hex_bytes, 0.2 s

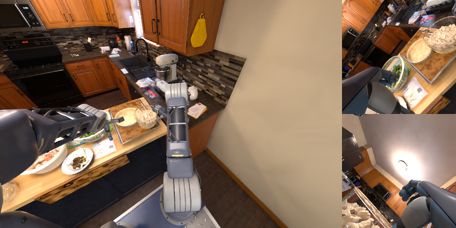R -120 576 620, -80 47 39, -42 -88 20, 77, tips 14 -21 99, 19 68 88, 4 71 93, -11 66 89. L -307 448 351, 0 100 0, 56 0 -83, 81, tips 13 10 103, 18 -89 104, 3 -89 105, -11 -90 102. Camera 1701, 0 68 73, 100 0 0

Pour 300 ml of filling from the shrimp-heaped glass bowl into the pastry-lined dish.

7FC6CF8EF8008008000A9800800800800800800800800800800800800800800800800800800000800800800800800800800800800800800800
